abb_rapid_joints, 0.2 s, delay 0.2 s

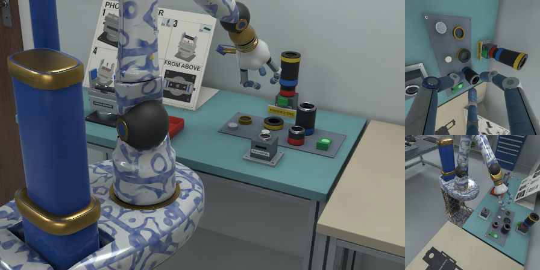R joints 99 -9 100 126 32 17 -10, 532 40 1027, 60 5 -80, 78 -26 57, 33, tips 0 -25 147, 21 12 146, -21 12 147. Torso joints 505. Base. Camera -692 -869 1619, 65 61 -45, 69 -73 2
MoveAbsJ [99.1,-8.8,99.7,126.5,31.8,17.4,-9.5], vmax, fine, tool0;
g_MoveTo 32.7;
Set_thumb [0.0,-25.0,146.5];
Set_index [20.8,12.4,146.4];
Set_middle [-20.7,11.8,146.8];
Set_torso [505.2];
Set_base [0.0,0.0,0.0];

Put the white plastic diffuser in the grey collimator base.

MoveAbsJ [126.4,-25.0,119.4,112.7,37.4,40.8,-22.2], vmax, fine, tool0;
g_MoveTo 33.2;
Set_thumb [0.0,-25.0,146.6];
Set_index [21.2,12.8,147.0];
Set_middle [-21.1,11.9,146.9];
Set_base [0.1,0.0,0.0];
